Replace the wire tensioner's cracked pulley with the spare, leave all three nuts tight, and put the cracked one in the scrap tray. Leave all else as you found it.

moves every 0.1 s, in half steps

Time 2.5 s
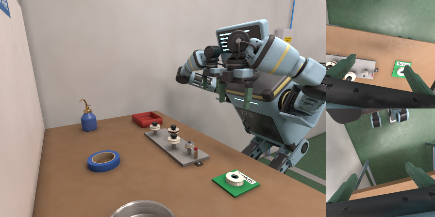C515 R570551536500600500541500409110e536533594 L563545424500600500542500409110e631525410

hold
B504501500
B513504500
B525509500
B538513500
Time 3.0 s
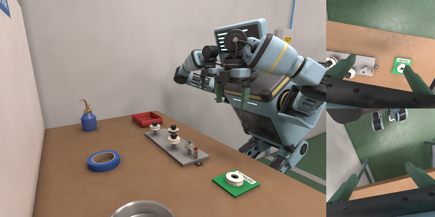C515 R567550533500600500542500409110e531533591 L560545420499600500542500409110e627525406

B547516499
B554518499
B557519499
B558520500
B556519500
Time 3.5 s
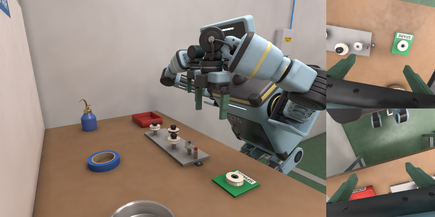C515 R541551509500600500541500409110e509533570 L534546396500600500542500409110e604525385

B551517500
B543514499
B532511499
B519507500
B507503500
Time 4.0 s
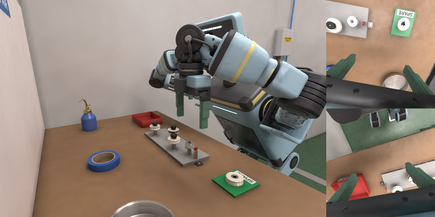C515 R526551495500600500541500409110e493533554 L519546383500600500541500409110e587525370

hold
hold
hold
hold
hold
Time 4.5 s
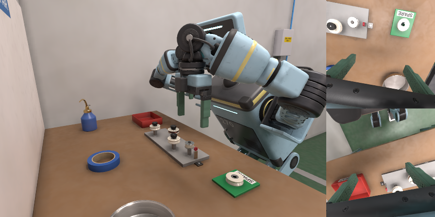C515 R527551496500600500541500409110e493533554 L520545383500600500541500409110e587525370

hold
R493502504500494500497 L502504513500502500497
R486504507500488500490e498504516 L502508528500504500493
R480504509500484500504e501500523 L501510538500506500500
R475504510500480500500e502500525 L503512544500506500497
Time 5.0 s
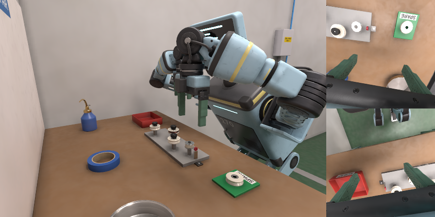C515 R525551497500600500548500412103e493533557 L520547388500600500539500408103e587525370

R472504512500478500497e502504528 L504514548500506500500
R471504515500476500494e502504528 L501512552500508500497
R468506514500474500500e502504528 L502514557500510500500
R465506512500472500496e503504529 L504516560500510500496
R463506513500470500500e503506529 L503518561502508499500
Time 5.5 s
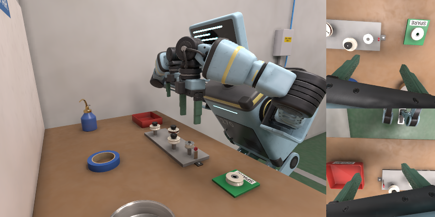C515 R515553501501600500570500429093e493534565 L521552405500600499531500405093e585526371

R465506516501472502497e503506527 L501518559502508499497
R467506515501472502500e503504527 L501516559500510500500
R467508515498472501497e503506527 L503518558500510500497
R467508515498474501500e505506525 L505516557500510500500
R468506514500474500496e505504521 L505516554500508500496
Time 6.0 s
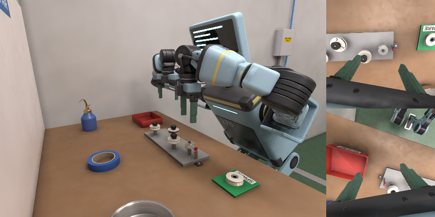C515 R506555505500600500586500450083e494536572 L522556421500600499522499402083e579525375

R472504512500476500500 L504512548502506499500
R475504510500480500497e503502515 L503510544503506501497
R478506510500484500500 L502512539500506500500
R481502508501486502500 L502508532500506500500
R491502504e502500506 L501506519
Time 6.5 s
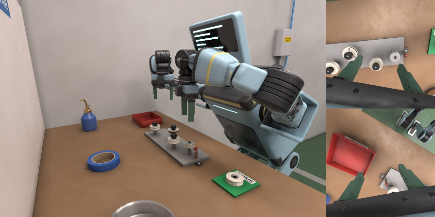C515 R500556508500600500594500465080e495538576 L523559432500600500517500401080e575525378

R497500499500498500500
R500500500
hold
hold
hold
L496504508500506500494
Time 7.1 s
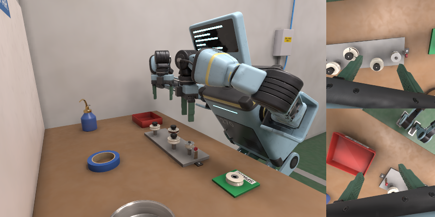C515 R499556508500600500594500465080e495537576 L523559432500600500516500401080e574525379

L490510517500512500489
L485512524500516500500
L483514528500518500494
L482516531500520500500
L482518534500522500494
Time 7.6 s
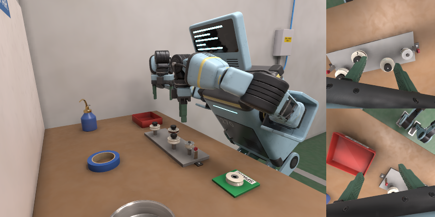C515 R499556508500600500594500465080e495537576 L518563440500600500499500400057e569527383

L480518535500524500500
L479518536500524500494e476504526
L479516533501524502500
L480514535501524502495
L484514533500522500500
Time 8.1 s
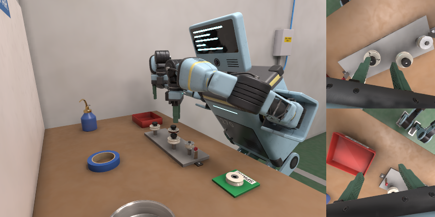C515 R499556508500600500594500465080e495537576 L513567448500600500479500402046e561529390

L484514530500520500494
L487512523500516500500
L489510519500512500500
L493504512
L498500504500502500500
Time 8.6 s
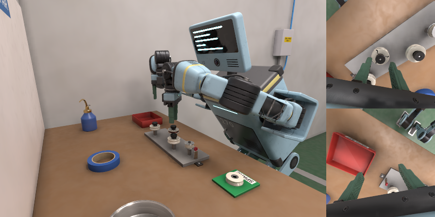C515 R499556508500600500594500465080e495537576 L510570455500600500466500406040e557531395

L502500499
hold
L500500500500500500503
L500504500500500500503
L500508500500500500495
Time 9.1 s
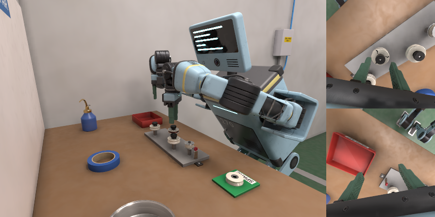C515 R499556508500600500594500465080e495537576 L510570455500600500465500406043e557531395

L500512500
L500514500
L500516500
L500516500
L500516500
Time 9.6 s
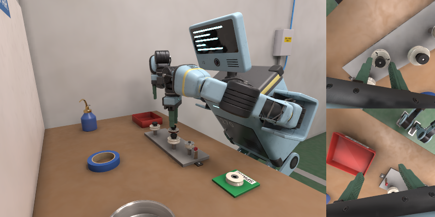C515 R499556508500600500594500465080e495537576 L510574455500600500465500406038e557533395

L500516500500500500497
L500514500
L502510499e502500496
L502506499
hold
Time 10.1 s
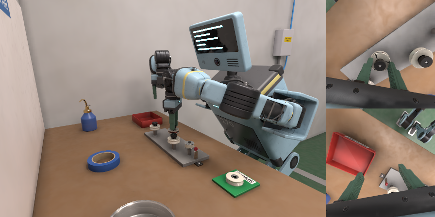C515 R500556508500600500594500465080e495537576 L511577454500600500466500406035e557534394

hold
L498500501501500502486
hold
L500500500500500500500
hold
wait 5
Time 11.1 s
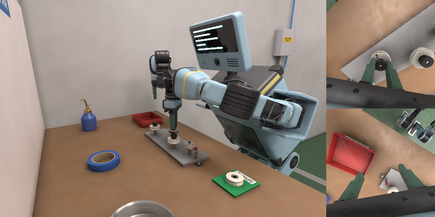C515 R499556508500600500594500465080e495537576 L510577455500600500466500406024e557534394

hold
L502500499500500500496
hold
L500500500498500501505
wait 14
L500500500500494500500
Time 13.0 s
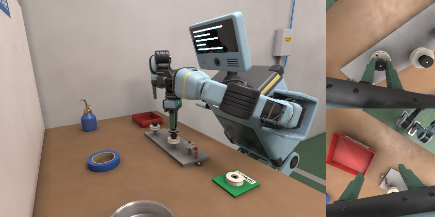C515 R499556508500600500594500465080e495537576 L510577455499600500466500406024e557534394

L500500500500482500500
L500500500500472500500
L500500500500468500500
L500500500500468500500
L500500500500468500500
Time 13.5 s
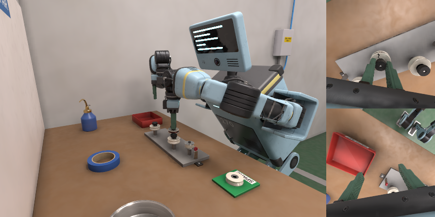C515 R499556508500600500594500465080e495537576 L510577455499600500491500400024e557533394

L500500500500468500500
L501500497500468500500
L501500497500468500500
L499500498500468500500
L499500498500468500500
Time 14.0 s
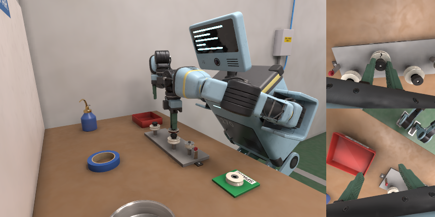C515 R500556508500600500594500465080e495537576 L510577455499600500521500402023e557532394

L499500498500470500500
L500500500500470500500
L500500500500470500500
L500500500500470500500
L500500500500470500500
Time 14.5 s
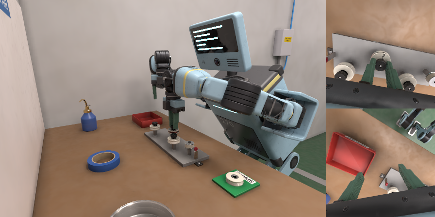C515 R499556508500600500594500465080e495537576 L510577455499600500548500412023e557531394

L499500498500470500500
L499500498500470500500
L499500498500478500500
L500500500500490500500
hold
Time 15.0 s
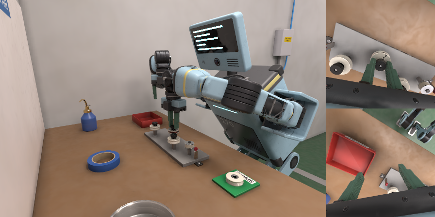C515 R499556508500600500594500465080e495537576 L510577455500600500564500423023e558530395

hold
L499500498500496500500
L499500498500474500500
L500498500500450500500
L500498500500440500500
L500498500500440500500
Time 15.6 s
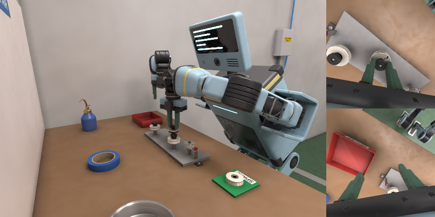C515 R499556508500600500594500465080e495537576 L510577455500600500581500442023e558529395

L500498500500440500500
L499498498500440500500
L500498500500440500500
L500498500500438500500
L500498500500442500500
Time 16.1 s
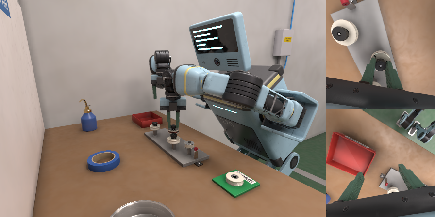C515 R499556508500600500594500465080e495537576 L510577455500600500600500502023e559526395

L500498500500466500500
hold
hold
L500500500500500500500
hold
L500498500
hold
L500496500
hold
L500500500
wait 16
L500500500500500500514
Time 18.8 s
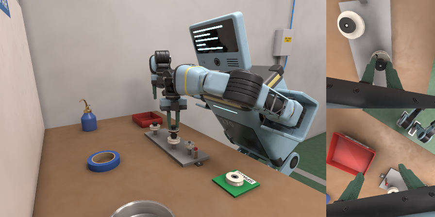C515 R499556508500600500594500465080e495537576 L510577455500600500599500517023e559526396

hold
hold
hold
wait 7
L500500500500508500500
L500500500500530500500
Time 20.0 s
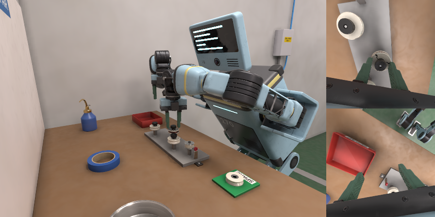C515 R499556508500600500594500465080e495537576 L510577455500600500599500511037e559526396

L500500500500552500500
L499500498500560500500
L501500497500560500500
L502500499500560500500
L500502500500560500500
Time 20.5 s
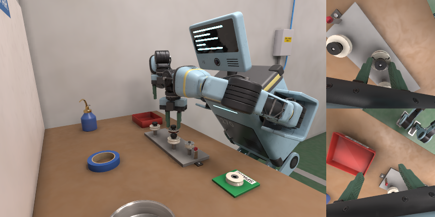C515 R500556508500600500594500465080e495537576 L510577455499600500590501456037e558530394

L500500500500560500500
L500500500500560500500
L500500500500560500500
L500500500500562500500
L498500501500562500500
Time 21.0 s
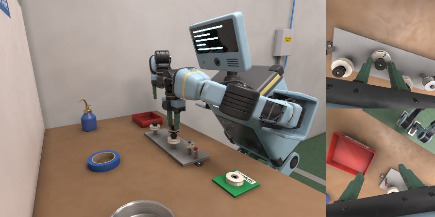C515 R499556508500600500594500465080e495537576 L510577455499600500551501414037e556535394

L498500501498560501500
L500500500500560500500
L502500499499560498500
L500500500500560500500
L500500500500560500500
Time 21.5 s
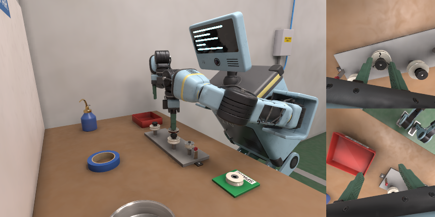C515 R499556508500600500594500465080e495537576 L510577455500600501495501400037e555538394

L500502500500560500500
L500500500500560500500
L500500500500560500500
L500500500500560500500
L500500500498560501500
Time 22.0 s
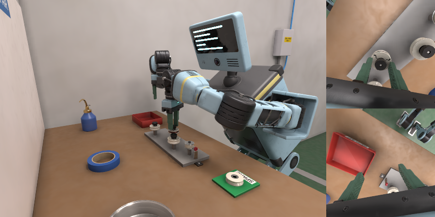C515 R499556508500600500594500465080e495537576 L510577455500600501441500419037e554542394

L500500500498560501500
L500500500500560500500
L500500500500562500500
L500500500500562500500
L500500500500560500500
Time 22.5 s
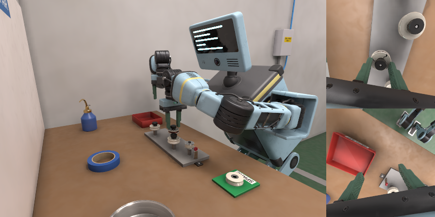C515 R499556508500600500594500465080e495537576 L510577455500600501406500465037e553545394

L500500500500552500500
L500500500500530500500
hold
hold
hold
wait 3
